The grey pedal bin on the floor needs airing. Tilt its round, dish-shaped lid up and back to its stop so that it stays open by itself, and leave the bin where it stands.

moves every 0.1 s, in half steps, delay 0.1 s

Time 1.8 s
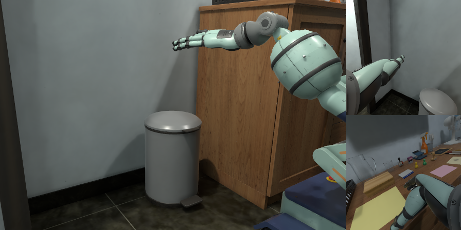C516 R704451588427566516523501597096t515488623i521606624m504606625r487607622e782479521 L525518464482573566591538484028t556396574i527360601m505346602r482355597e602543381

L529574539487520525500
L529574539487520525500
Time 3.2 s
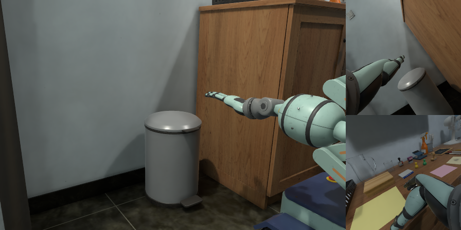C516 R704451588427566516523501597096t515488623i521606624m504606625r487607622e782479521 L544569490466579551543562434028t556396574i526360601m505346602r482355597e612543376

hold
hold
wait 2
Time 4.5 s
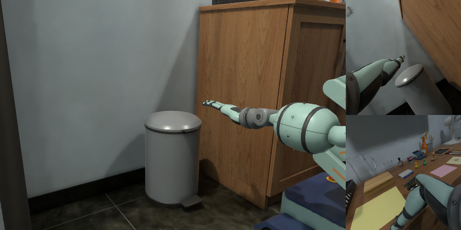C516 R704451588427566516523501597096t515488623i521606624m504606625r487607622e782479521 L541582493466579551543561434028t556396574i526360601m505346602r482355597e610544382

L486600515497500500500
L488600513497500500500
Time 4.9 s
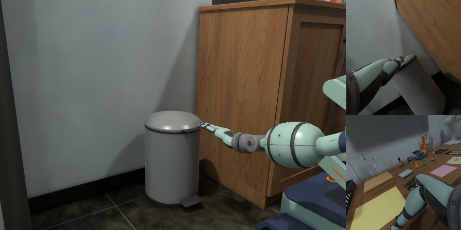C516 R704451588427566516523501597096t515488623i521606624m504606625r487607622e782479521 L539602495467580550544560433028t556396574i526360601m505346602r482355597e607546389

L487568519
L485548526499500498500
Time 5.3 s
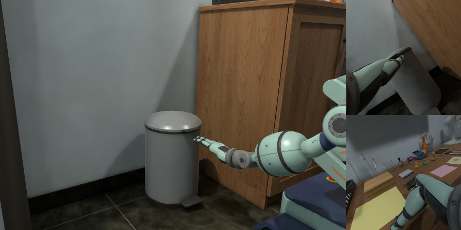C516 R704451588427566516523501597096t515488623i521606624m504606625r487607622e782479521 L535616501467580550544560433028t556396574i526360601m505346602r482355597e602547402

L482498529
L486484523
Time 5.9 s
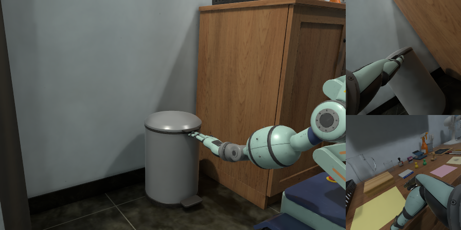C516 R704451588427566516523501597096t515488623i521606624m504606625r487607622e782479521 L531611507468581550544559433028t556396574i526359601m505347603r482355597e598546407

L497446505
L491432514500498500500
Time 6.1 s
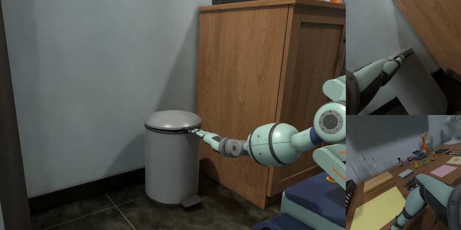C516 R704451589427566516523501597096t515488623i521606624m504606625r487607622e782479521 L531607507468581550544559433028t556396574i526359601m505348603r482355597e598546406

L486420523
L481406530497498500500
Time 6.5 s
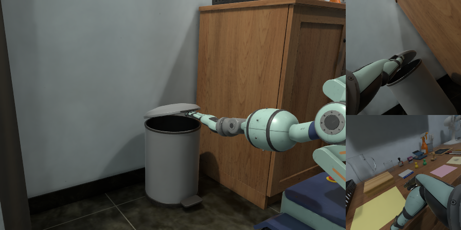C516 R704451589427566516523501597096t515488623i521606624m504606625r487607622e782479521 L528590512467582548546558432028t556396574i526359601m505348604r482355597e597546404

L476398542497498497500m499497496
L471404549496496498500m500497496
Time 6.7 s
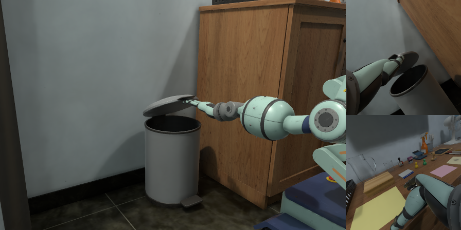C516 R704451588427566516523501597096t515488623i521606624m504606625r487607622e782479521 L525579517468583546547556432028t556396574i526359601m504348603r482355597e595545405

L468410554496496498500e453480565
L462418563497496497500
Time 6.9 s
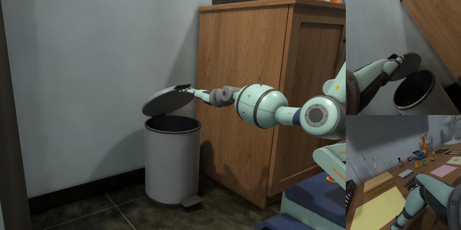C516 R704451588427566516523501597096t515488623i521606624m504606625r487607622e782479521 L522569522468584544549555432028t556396574i526359601m504348603r482355597e591544410

L457426567
L455432573499498498500
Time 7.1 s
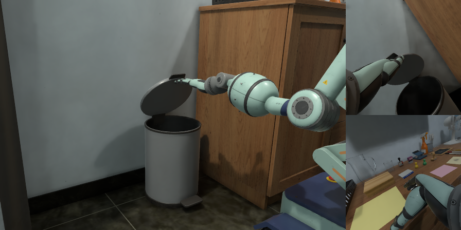C516 R704451588427566516523501597096t515488623i521606624m504606625r487607622e782479521 L517560529468585543551553432028t556396574i526359601m504347602r482355597e586541417

L452440576496498498500m500498499
L449452582497498500500
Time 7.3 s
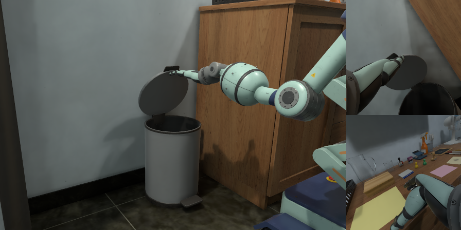C516 R704451588427566516523501597096t515488623i521606624m504606625r487607622e782479521 L510552540469586541552552432029t556396574i526359600m504346601r482355597e578534431

L446462581m500499499
L452472573500498500500
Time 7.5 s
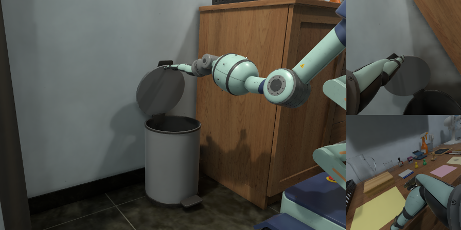C516 R704451588427566516523501597096t515488623i521606624m504606625r487607622e782479521 L504548549469586541552551432029t556396574i526359600m504345601r482355597e574527441

L459482562
L468492549
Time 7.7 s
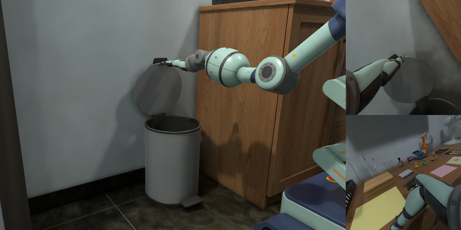C516 R704451589427566516523501597096t515488623i521606624m504606625r487607622e782479521 L500546554469586540553551432029t556396574i526359600m504345601r482355597e572524445

L478496535
L487498525m500501501
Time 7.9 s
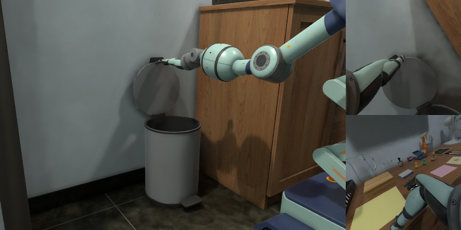C516 R704451589427566516523501597096t515488623i521606624m504606625r487607622e782479521 L497546560469586540553551432029t556396574i526359600m504345600r482355597e570517452

L490496516
L495498507m501501502
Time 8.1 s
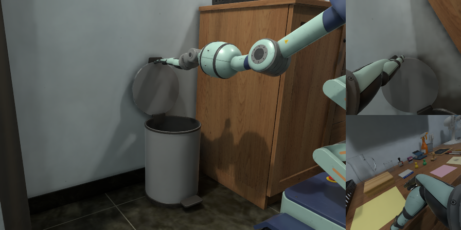C516 R705451588426566516523501597096t515488623i521606624m504606625r487607622e782479521 L495545562467585542552553433028t556396574i526359600m505347602r482355597e569512456

hold
R498500501 Lm499499498
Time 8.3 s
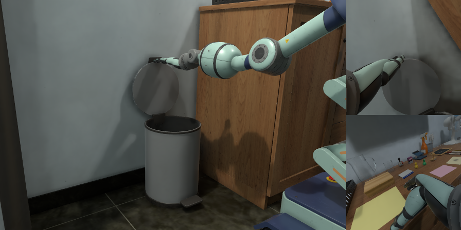C516 R705451588426566516523501597096t515488623i521606624m504606625r487607622e782479521 L495545562466584543552554434028t556396574i526359600m506348604r482355597e569512456

Lm498499498
L504502502m498498497
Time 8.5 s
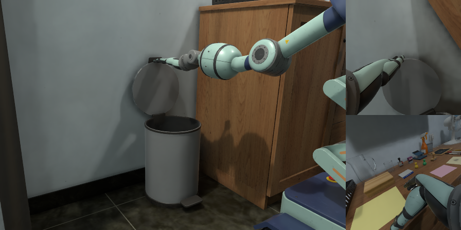C516 R705451588427566516523501597096t515488623i521606624m504606625r487607622e782479521 L494545562466583543552555434028t556396574i526359600m506348604r482355597e570513456

L512502492m497498497
L520500477m497498497
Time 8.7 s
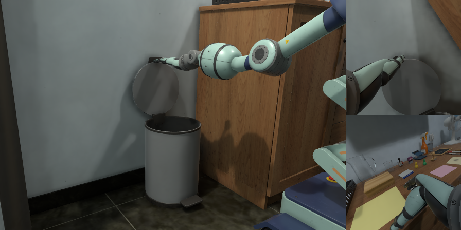C516 R704451588427566516523501597096t515488623i521606624m504606625r487607622e782479521 L495545562466584543552555434028t556396574i526359600m505347603r482355597e570513456

L533496458m498499499
L542490442m501500500
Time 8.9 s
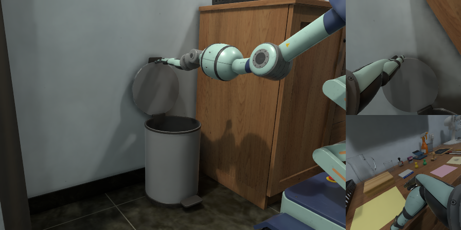C516 R704451589427566516523501597096t515488623i521606624m504606625r487607622e782479521 L497546560468585541552552433029t556396574i526359600m503346601r482355597e570515454

L552490431m501501501
L558490423
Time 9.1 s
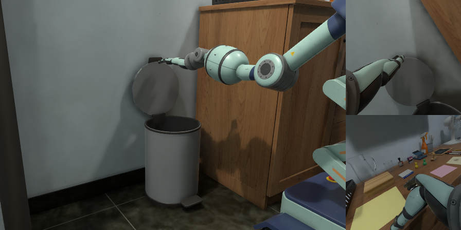C516 R704451588427566516523501597096t515488623i521606624m504606625r487607622e782479521 L504544551468586541553552432029t556396574i526359600m504347601r482355597e574526443

L561490418
L561488415i500497497
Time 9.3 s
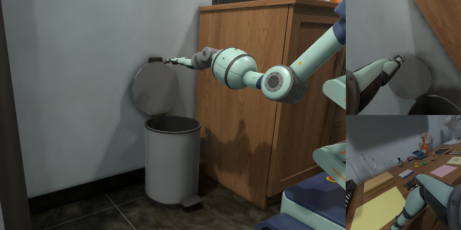C516 R704451588427566516523501597096t515488623i521606624m504606625r487607622e782479521 L508544545468586540553551432028t556396574i526359600m504347602r482355597e575529439

L561488418
L556488422
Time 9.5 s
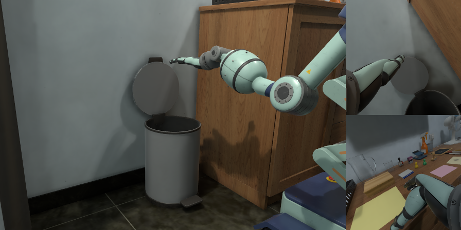C516 R704451588427566516523501597096t515488623i521606624m504606625r487607622e782479521 L515542536468586541553551432029t556396574i526357598m504347602r482355597e579535430

L545490437
L533494453
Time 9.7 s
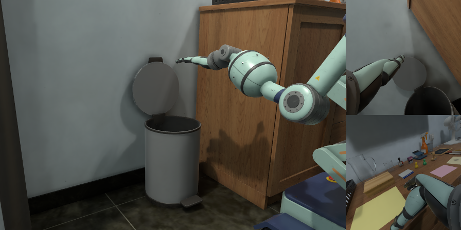C516 R704451588427566516523501597096t515488623i521606624m504606625r487607622e782479521 L521541528468586541553551432030t556396574i526356597m504347602r482355597e583539423

L520496472
hold
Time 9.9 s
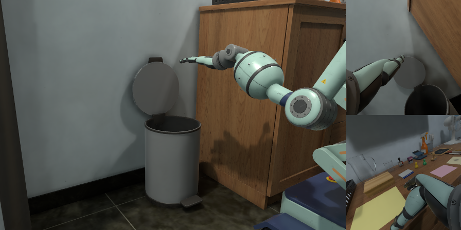C516 R704451588427566516523501597096t515488623i521606624m504606625r487607622e782479521 L524541524468586541553551432030t556396574i526356597m504347602r482355597e585541418

L502498496
hold
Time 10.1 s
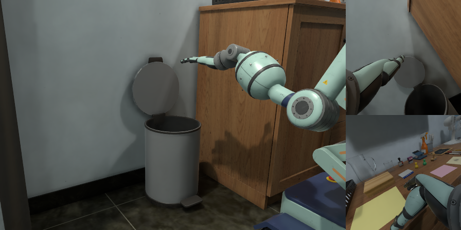C516 R704451588427566516523501597096t515488623i521606624m504606625r487607622e782479521 L525541524468586540553551432030t556396574i526356597m504347602r482355597e586541417

hold
hold
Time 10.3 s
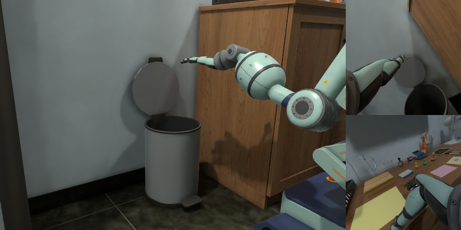C516 R704451588427566516523501597096t515488623i521606624m504606625r487607622e782479521 L525541524468586540553551432030t556396574i526356597m504347602r482355597e586541416

hold
hold
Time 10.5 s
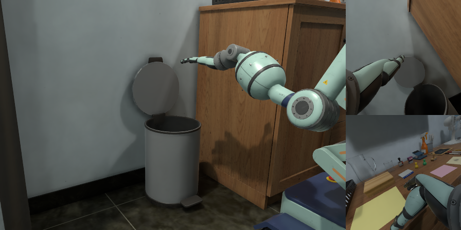C516 R704451588427566516523501597096t515488623i521606624m504606625r487607622e782479521 L525541524468586540553551432030t556396574i526356597m504347602r482355597e586541416

hold
hold
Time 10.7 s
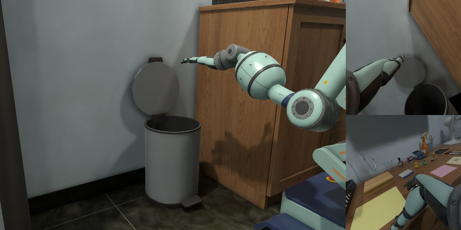C516 R704451588427566516523501597096t515488623i521606624m504606625r487607622e782479521 L525541524468586540553551432030t556396574i526356597m504347602r482355597e586541416

done
